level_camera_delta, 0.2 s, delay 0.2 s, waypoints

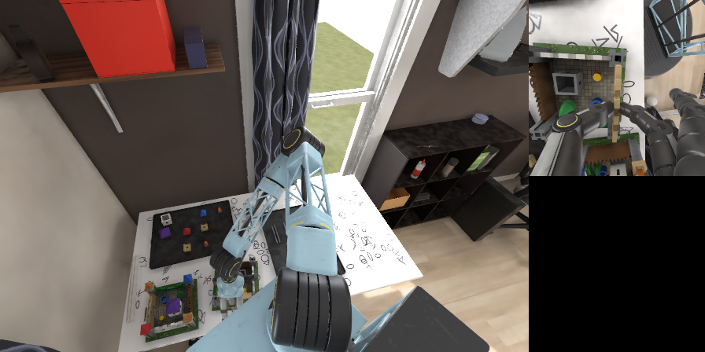R -125 1054 335, 1 100 -6, 7 -6 -100, 2, tips 0 -15 174, 30 95 176, 0 11 176, -30 96 176. Base. Camera 1167, 0 72 69, 100 0 0

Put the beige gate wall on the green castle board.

R500511500501499500498t500513494i500500500m500478489r500500500 B501500500
